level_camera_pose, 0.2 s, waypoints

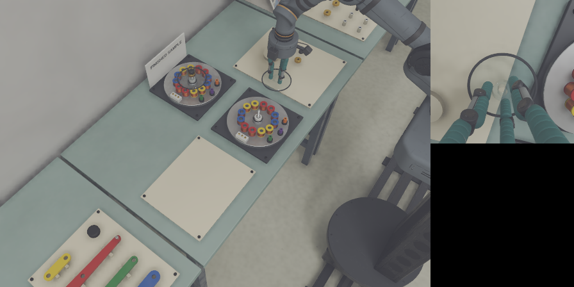R 210 1119 1028, 0 100 0, 38 0 -93, 30. Base. Camera 2035, -2 84 55, 100 2 0
R553780507500600500538500407030 B500500500

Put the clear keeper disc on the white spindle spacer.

R548773497500600500538500408021
